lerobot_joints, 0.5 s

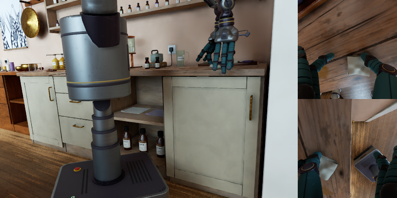R joints -28 66 -38 90 32 31 118, 761 -105 917, 8 4 -100, -71 -70 -9, 202, tips 0 -119 232, 37 165 206, 0 117 235, -37 164 207. L joints -24 72 -35 68 12 48 112, 831 93 932, 0 7 -100, 34 -94 -6, 104, tips 0 68 232, 37 -160 210, 0 -65 234, -37 -164 207. Torso joints 241. Camera -14 -1203 992, 24 95 -20, 97 -25 -5
{"right_j1.pos": -28.5, "right_j2.pos": 66.0, "right_j3.pos": -38.4, "right_j4.pos": 90.4, "right_j5.pos": 32.1, "right_j6.pos": 31.4, "right_j7.pos": 117.6, "right_grip.pos": 100, "right_thumb_x.pos": 0.0, "right_thumb_y.pos": -119.2, "right_thumb_z.pos": 232.5, "right_index_x.pos": 36.8, "right_index_y.pos": 164.6, "right_index_z.pos": 206.1, "right_middle_x.pos": 0.0, "right_middle_y.pos": 117.2, "right_middle_z.pos": 234.7, "right_ring_x.pos": -36.8, "right_ring_y.pos": 164.1, "right_ring_z.pos": 206.7, "left_j1.pos": -24.4, "left_j2.pos": 72.5, "left_j3.pos": -34.7, "left_j4.pos": 68.2, "left_j5.pos": 12.5, "left_j6.pos": 48.3, "left_j7.pos": 112.1, "left_grip.pos": 52, "left_thumb_x.pos": 0.0, "left_thumb_y.pos": 67.6, "left_thumb_z.pos": 231.8, "left_index_x.pos": 36.8, "left_index_y.pos": -160.5, "left_index_z.pos": 210.0, "left_middle_x.pos": 0.0, "left_middle_y.pos": -64.7, "left_middle_z.pos": 234.4, "left_ring_x.pos": -36.8, "left_ring_y.pos": -163.8, "left_ring_z.pos": 206.8, "t1.pos": 240.5}

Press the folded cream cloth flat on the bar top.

{"right_j1.pos": -29.0, "right_j2.pos": 66.8, "right_j3.pos": -39.2, "right_j4.pos": 89.6, "right_j5.pos": 31.7, "right_j6.pos": 32.6, "right_j7.pos": 118.6, "right_grip.pos": 100, "right_thumb_x.pos": 0.0, "right_thumb_y.pos": -117.3, "right_thumb_z.pos": 232.4, "right_index_x.pos": 36.9, "right_index_y.pos": 165.5, "right_index_z.pos": 205.6, "right_middle_x.pos": 0.0, "right_middle_y.pos": 117.3, "right_middle_z.pos": 234.8, "right_ring_x.pos": -36.9, "right_ring_y.pos": 164.1, "right_ring_z.pos": 206.7, "left_j1.pos": -24.2, "left_j2.pos": 73.3, "left_j3.pos": -34.5, "left_j4.pos": 66.5, "left_j5.pos": 11.7, "left_j6.pos": 49.3, "left_j7.pos": 111.0, "left_grip.pos": 53, "left_thumb_x.pos": 0.0, "left_thumb_y.pos": 69.1, "left_thumb_z.pos": 232.6, "left_index_x.pos": 36.9, "left_index_y.pos": -165.5, "left_index_z.pos": 205.2, "left_middle_x.pos": 0.0, "left_middle_y.pos": -65.1, "left_middle_z.pos": 234.4, "left_ring_x.pos": -36.9, "left_ring_y.pos": -163.4, "left_ring_z.pos": 206.7, "t1.pos": 240.4}
